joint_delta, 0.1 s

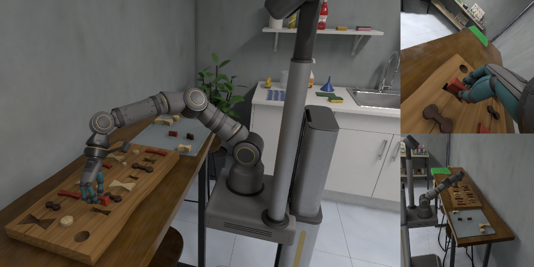R joints 3 49 62 70 -13 58 -42, 445 364 81, -9 0 -100, 4 100 0, 6, tips 12 29 104, 21 46 105, 5 48 105. Torso joints 590. Base. Camera -6 864 580, 25 -87 -43, -96 -28 1

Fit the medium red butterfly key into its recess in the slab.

R509507497529506464508494t503515495i498491497m500495498 B500500500
